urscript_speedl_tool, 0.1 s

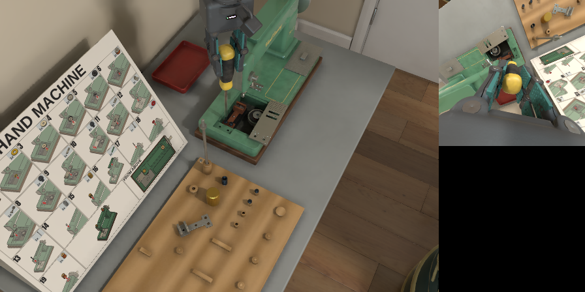R 8 606 622, 0 100 -1, -96 0 -29, 28. Base. Camera 840, -1 82 57, 100 1 0

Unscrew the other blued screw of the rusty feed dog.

speedl(in_tool([-0.003, -0.007, -0.004, -0.01, -0.02, 1.95]), a=5)
rq_move(255)
set_base([0.000, 0.000, 0.00])
